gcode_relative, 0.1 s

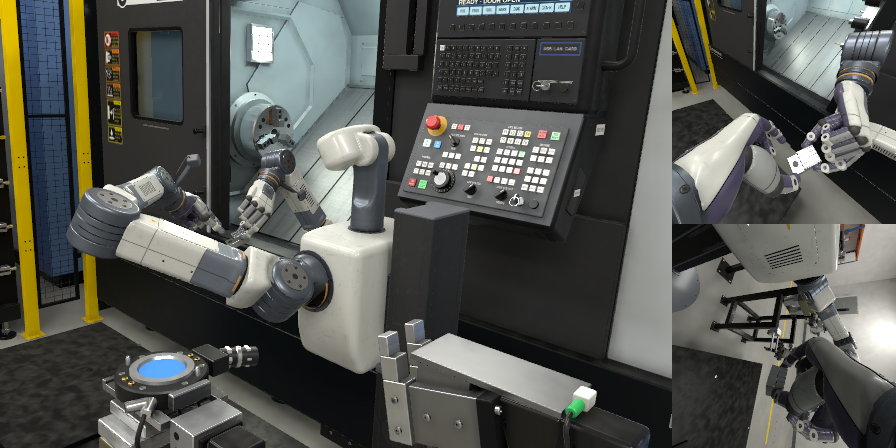R 430 28 442, 32 55 -77, -87 49 -2, 15, tips 15 27 124, 18 69 125, 6 45 62, -10 43 56, -22 42 50. L 459 80 459, -37 -63 -68, -86 51 0, 34, tips 15 -13 124, 15 -80 125, 6 -44 74, -10 -40 66, -22 -39 60. Camera -720 964 830, 65 -73 -24, -74 -67 5

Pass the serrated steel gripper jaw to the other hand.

T1 G91 G1 X0.0 Y0.0 Z0.0 A0.0 B0.0 C0.0 S0.0
T1 M100 (thumb) 1.2 0.5 0.3
T2 G91 G1 X-1.3 Y-2.0 Z-1.6 A0.0 B0.0 C0.0 S33.7
